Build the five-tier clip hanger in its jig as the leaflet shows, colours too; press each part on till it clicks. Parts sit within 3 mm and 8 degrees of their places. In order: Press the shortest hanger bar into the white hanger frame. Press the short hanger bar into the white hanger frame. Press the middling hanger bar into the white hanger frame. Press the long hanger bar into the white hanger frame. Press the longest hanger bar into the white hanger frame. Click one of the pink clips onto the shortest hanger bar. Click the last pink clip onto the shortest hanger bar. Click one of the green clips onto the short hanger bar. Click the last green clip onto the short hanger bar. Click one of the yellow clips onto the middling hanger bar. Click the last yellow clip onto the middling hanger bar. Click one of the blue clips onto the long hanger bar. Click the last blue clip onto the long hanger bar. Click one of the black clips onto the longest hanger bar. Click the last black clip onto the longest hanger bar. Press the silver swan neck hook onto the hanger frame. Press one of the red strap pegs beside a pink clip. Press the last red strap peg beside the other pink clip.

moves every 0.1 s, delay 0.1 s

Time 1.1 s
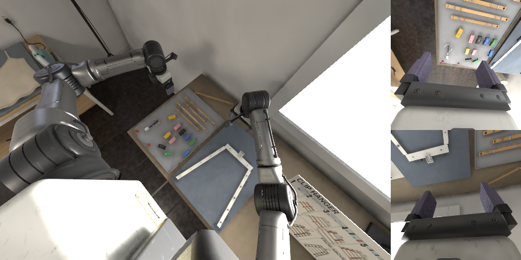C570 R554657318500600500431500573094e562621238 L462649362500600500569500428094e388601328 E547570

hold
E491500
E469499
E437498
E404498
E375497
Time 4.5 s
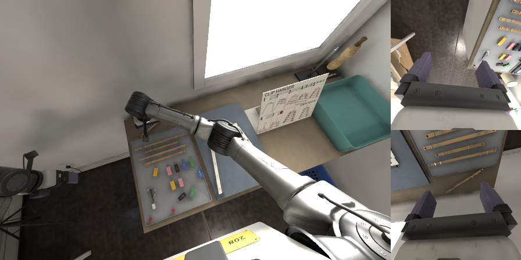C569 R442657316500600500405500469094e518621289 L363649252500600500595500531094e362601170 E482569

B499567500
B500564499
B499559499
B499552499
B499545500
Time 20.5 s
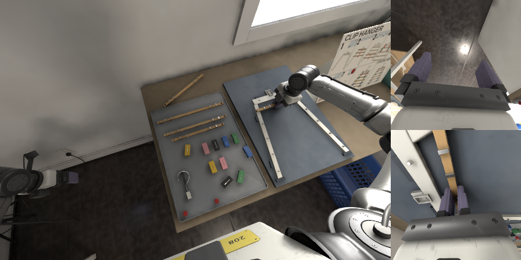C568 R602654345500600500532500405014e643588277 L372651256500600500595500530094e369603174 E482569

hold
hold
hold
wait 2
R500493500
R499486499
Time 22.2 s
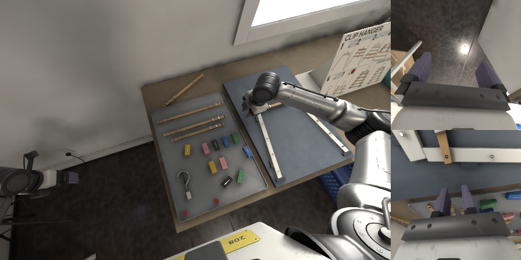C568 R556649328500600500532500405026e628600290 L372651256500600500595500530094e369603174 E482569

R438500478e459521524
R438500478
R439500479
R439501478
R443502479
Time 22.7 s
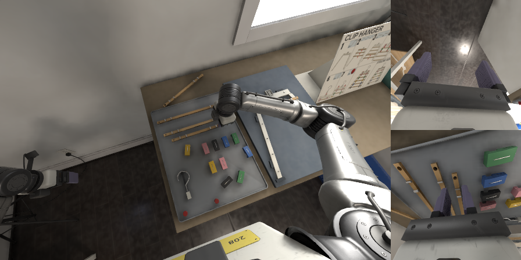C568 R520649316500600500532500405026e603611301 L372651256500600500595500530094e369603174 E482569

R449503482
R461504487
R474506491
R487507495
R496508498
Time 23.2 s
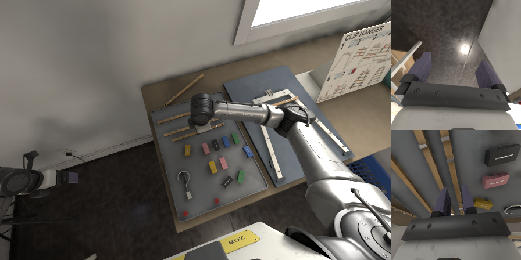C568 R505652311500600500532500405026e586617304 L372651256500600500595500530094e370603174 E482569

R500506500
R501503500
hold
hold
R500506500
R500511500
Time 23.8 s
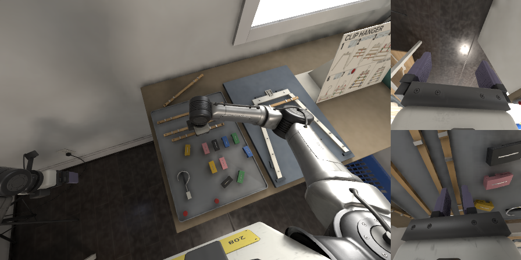C568 R505653311500600500532500405026e586617304 L372651256500600500595500530094e369603174 E482569

R500514500
R500513500500500500487
R500510500
R500506500
hold
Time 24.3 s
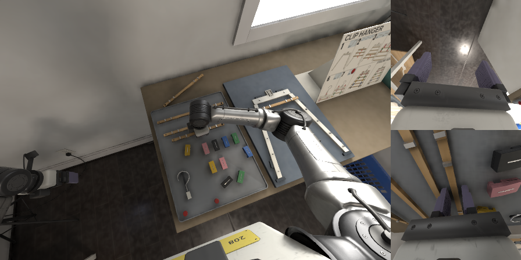C568 R505659311500600500532500405026e586619302 L372651256500600500595500530094e369603174 E482569

R500501500
R500500500501500500485
hold
R500500500500500500500
hold
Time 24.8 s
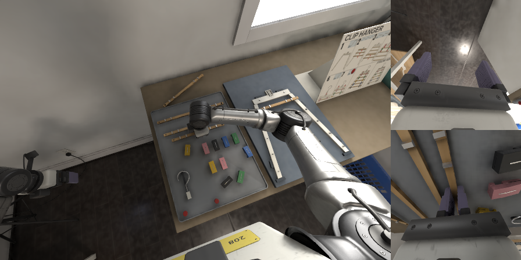C568 R505659311500600500532500405011e586620302 L372651256500600500595500530094e369603174 E482569

hold
R500493500
R501485500
R505477501
R511475502
R524479504
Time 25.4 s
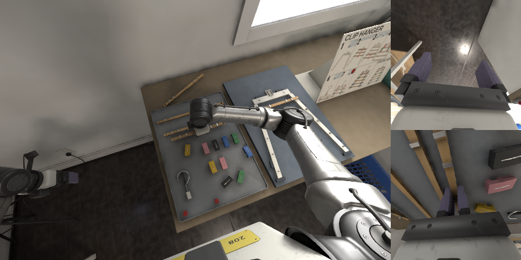C568 R507651311500600500532500405011e588616304 L372651256500600500595500530094e369603174 E482569

R536486506
R550493509
R558498511
R562500511
R563500511
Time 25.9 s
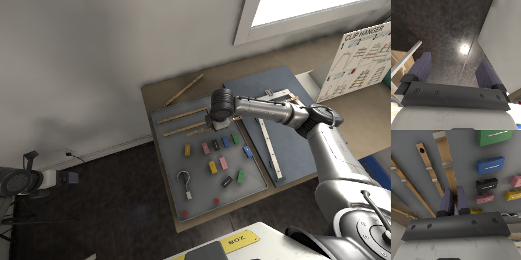C568 R530647315500600500532500405011e612608297 L372651256500600500595500530094e370603174 E482569

R562500511
R562501511
R562500511
R562500511
R562500511
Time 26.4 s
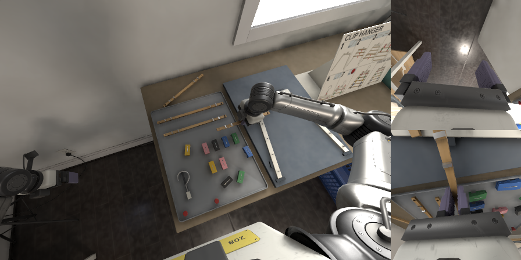C568 R565648321500600500532500405011e637594282 L372651256500600500595500530094e369603174 E482569

R562500511
R562500511
R561500511
R555501510
R547502508
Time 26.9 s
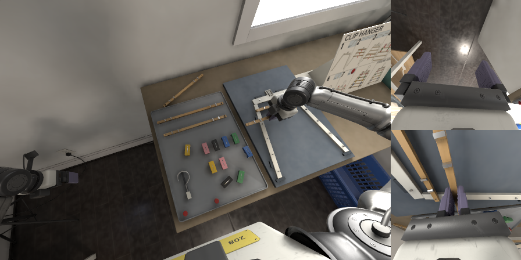C568 R597648326500600500532500405011e650578269 L372651256500600500595500530094e369603174 E482569

R535504506
R523505504
R511506502
R503506501
R500505500
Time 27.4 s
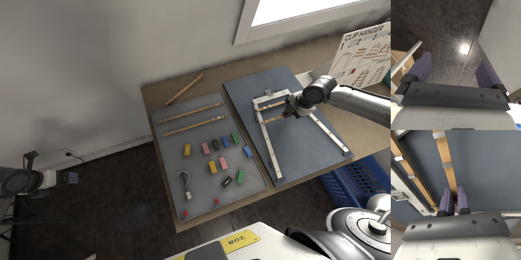C568 R608650328500600500532500405011e651575266 L372651256500600500595500530094e369603174 E482569

hold
R500501500
hold
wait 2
R500501500
R500502500
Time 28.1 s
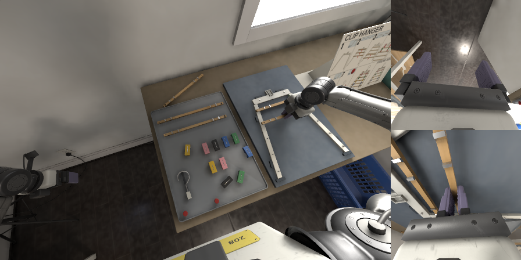C568 R608651328500600500532500405011e651575266 L372651256500600500595500530094e369603174 E482569

R500504500
R500505499
R500506499
R500507500
R500507500
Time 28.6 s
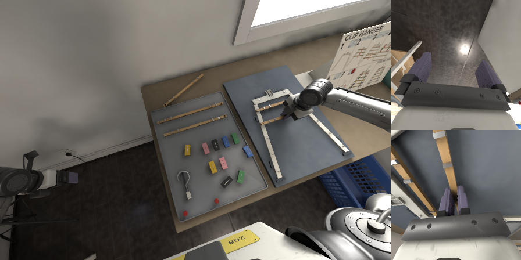C568 R608654328500600500532500405011e651576266 L372651256500600500595500530094e369603174 E482569

R500508500
R500511500
R500513500
hold
hold
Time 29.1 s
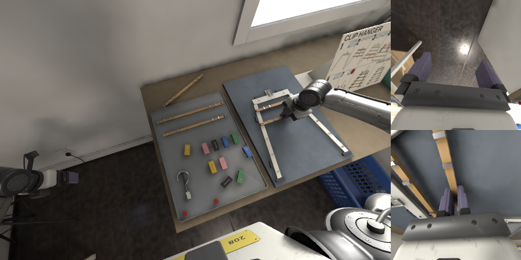C568 R607654328500600500532500405011e651577266 L372651256500600500595500530094e369603174 E482569

R499511500
hold
R499510500
R499505500
R499500500
R499498500
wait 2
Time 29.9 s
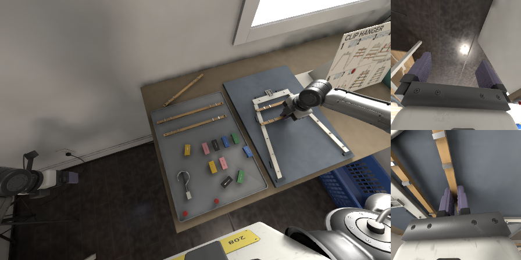C568 R608654328500600500532500405011e651577266 L372651256500600500595500530094e369603174 E482569

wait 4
R499500500500500501510
R499501500500500501515
hold
hold
hold
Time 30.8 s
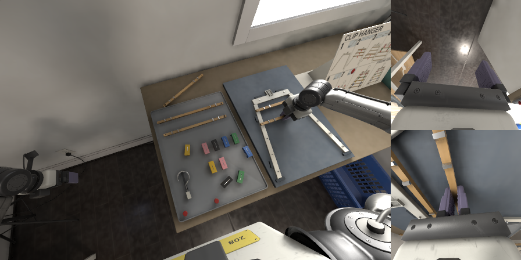C568 R607654328500600500532500405017e651577266 L372651256500600500595500530094e369603174 E482569

hold
R501500500
hold
hold
hold
R500493500
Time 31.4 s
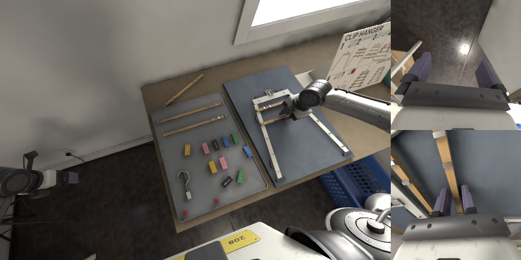C568 R607654328500600500532500405026e651577266 L372651256500600500595500530094e369603174 E482569

R499486500500501500500
R492484503500505500500
R481488507500512500500
R467494512500520500500
R456497515500527500500e482525526
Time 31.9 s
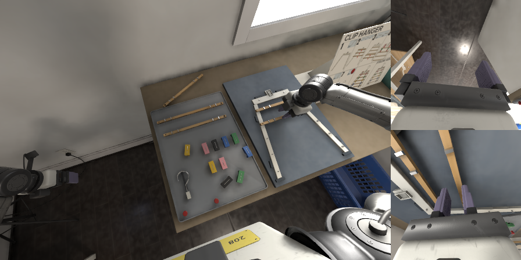C568 R598648331500600500511500401026e649579269 L372651256500600500595500530094e369603174 E482569

R449499518500532500500
R446500519500534500500
R445501519500536500500
R444501519500536500500
R445501520500536500500
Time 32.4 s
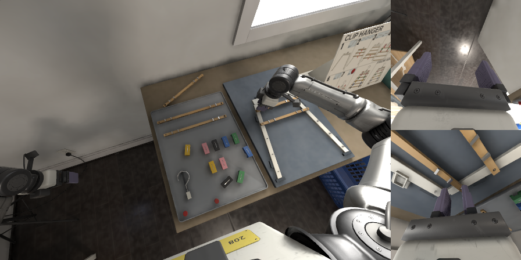C568 R573648340500600500457500410026e633595286 L372651256500600500595500530094e369603174 E482569

R444500520500535500500
R445500519500535500500
R445500519500536500500
R445501519500536501500
R444501519500535501500e448511523
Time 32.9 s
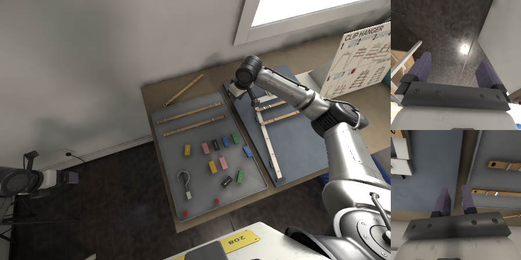C568 R544648351500600500411500454026e608607301 L372651256500600500595500530094e370603174 E482569

R445500520501535500500
R445500520501536500500
R445501519500536500500
R445501519500535500500
R445500519500535500500
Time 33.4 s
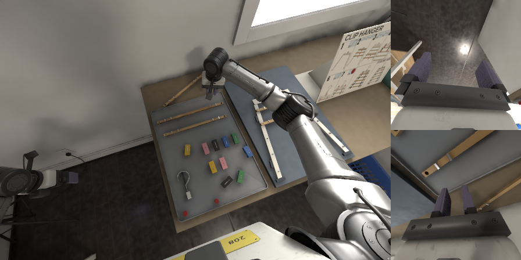C568 R515649361500600499401500516026e578610310 L372651256500600500595500530094e369603174 E482569

R446500519501535500500
R449501518501533500500
R454503516501529500500
R465504513501523500500
R476506509501516500500
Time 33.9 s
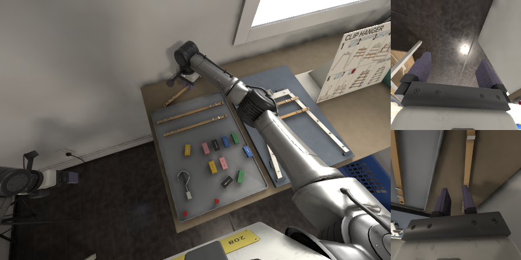C568 R489650370500600500426501567026e547604311 L371651256500600500595500530094e369603174 E482569

R489508505500508501500
R497508503501503501500
R501506501
R501504500
hold
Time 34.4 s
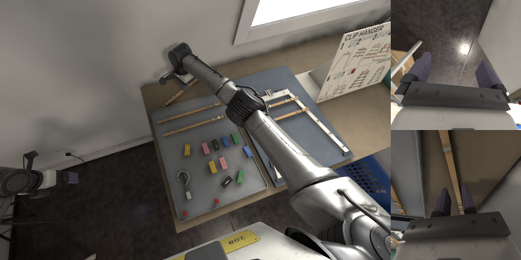C568 R487653371500600501429499571026e542603310 L372651256500600500595500530094e369603174 E482569

hold
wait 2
R500506500
R500512501
R499516500499500500500
R499516500499500500487
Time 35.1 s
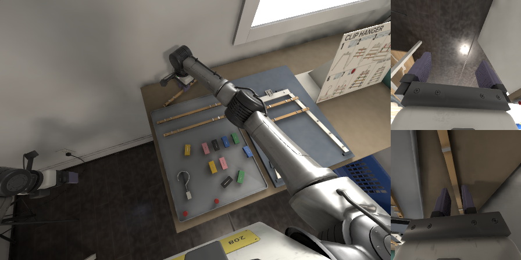C568 R487657371500600500429500571026e541604309 L372651256500600500595500530094e369603174 E482569

R500512500
R500507500
hold
R500501500
R500500501501500500487
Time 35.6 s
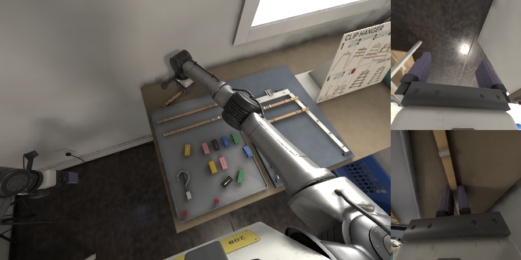C568 R487660371500600500429500571013e539605309 L372651256500600500595500530094e369603174 E482569

hold
hold
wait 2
R501493500
R501485499500499499500
R504476498500498500500
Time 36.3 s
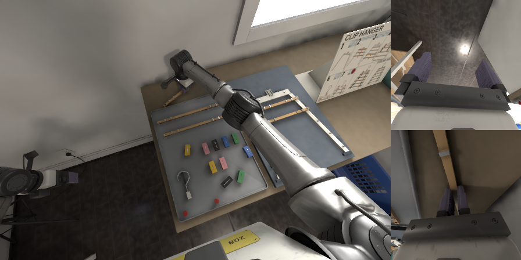C568 R488658371500600500429499571011e541604309 L372651256500600500595500530094e369603174 E482569

R508473497500495500500e521496508
R519477492500489500500
R530483486499482500500
R544492480499474500500
R552497476499469500500
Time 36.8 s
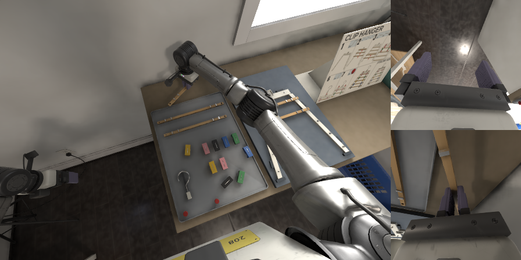C568 R499647366500600501414499550011e561607311 L372651256500600500595500530094e370603174 E482569

R557500474499466500500
R557500473499465500500
R557501473499465500500
R557501473500466499500e565494484
R557501473500466499500
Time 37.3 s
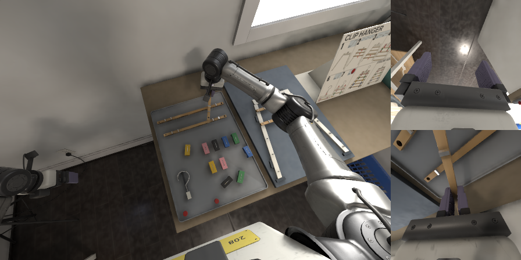C568 R525647353500600500400500498011e595610305 L372651256500600500595500530094e369603174 E482569

R557500474499465500500
R557501474499465500500
R557500474499465500500
R557501473499465500500
R557500473500466500500
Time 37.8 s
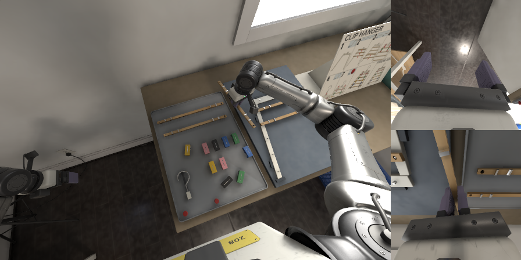C568 R558647338500600500424500435011e625602291 L372651256500600500595500530094e369603174 E482569

R556500474500466500500
R556500474500466500500
R556500474500466500500
R556500474500466500500
R556500474500466499500
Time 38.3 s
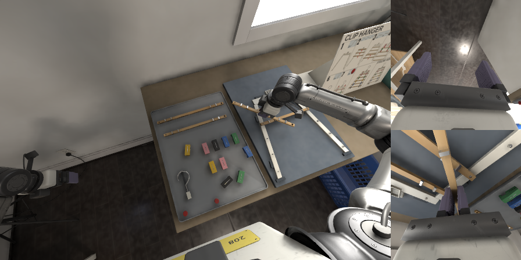C568 R584647325499600501470500405011e647583272 L372651256500600500595500530094e369603174 E482569

R555500474500466499500
R550500477500469500500
R543501480499473500500
R532503485500480500500
R522505490500487500500
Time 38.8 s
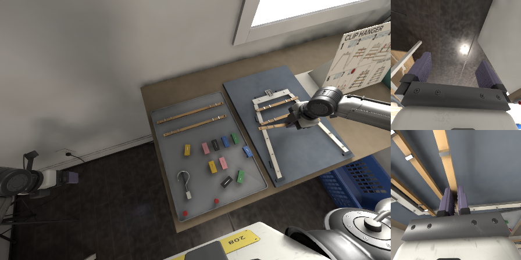C568 R611648313500600500526500403011e655562257 L372651256500600500595500530094e369603174 E482569

R511506495500493500500
R504507498
R500505500
hold
R500501501
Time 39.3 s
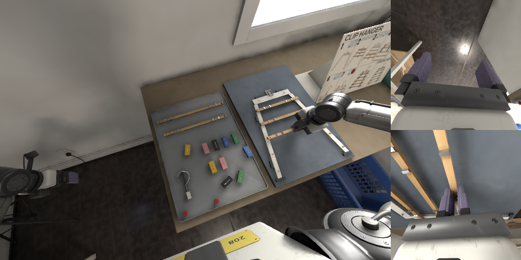C568 R614650311500600500532500405011e655561256 L372651256500600500595500530094e369603174 E482569

hold
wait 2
R499501500
R498501500
R498502500
R499504500
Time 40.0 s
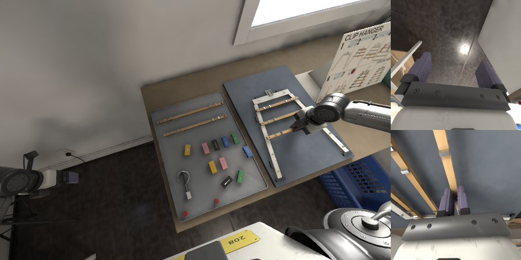C568 R613651311500600500532500405011e655561256 L372651256500600500595500530094e369603174 E482569

R500506500
R500508499
R499509499
R499509500
R499509499
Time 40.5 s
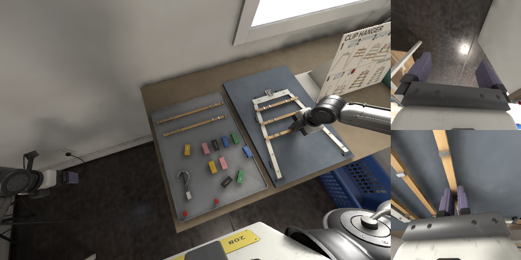C568 R613654311500600500532500405011e655563257 L372651256500600500595500530094e369603174 E482569

R499512499
R499512499
hold
hold
R499505499
R499500499
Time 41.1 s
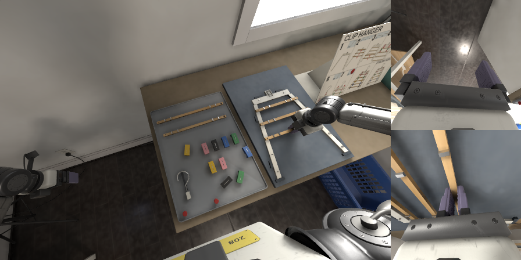C568 R613654311500600500532500405011e655563257 L372651256500600500595500530094e369603174 E482569

R499498499
hold
R499498500
hold
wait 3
R499500500500500500510
